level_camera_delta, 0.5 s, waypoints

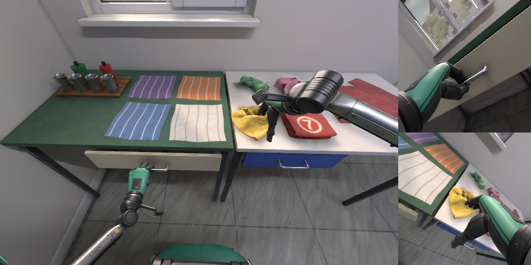R 217 367 357, 0 100 0, 4 0 100, 96, tips 15 -12 123, 21 106 124, 4 106 125, -13 107 122, -28 104 102. L -217 627 326, 2 71 70, -2 70 -71, 0, tips 16 -45 122, 24 -55 124, 6 -53 123, -10 -42 56, -22 -42 51. Base. Camera 1309, 0 75 66, 100 0 0

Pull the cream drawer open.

R501500499500500500500 L499496439500500500500t504474486i497513494m499510494r500499499l500500500 B500500500
